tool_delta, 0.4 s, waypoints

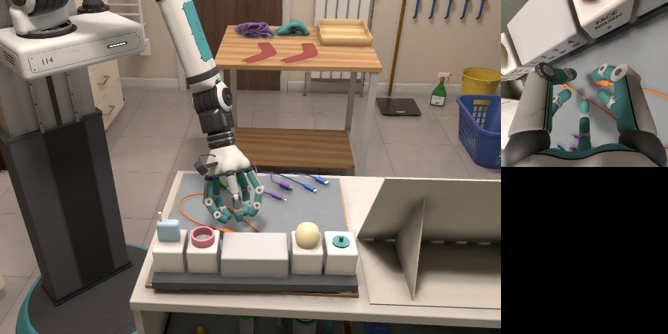R -33 638 835, 21 86 -46, -14 49 86, 49, tips 0 -33 146, 31 -10 146, 19 26 146, -19 26 146, -31 -10 146. Base. Camera 1560, 0 53 85, 100 0 0

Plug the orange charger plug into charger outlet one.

R477487507507492435501t500501500i501500501m501501501r499501501l499499501 B500500500
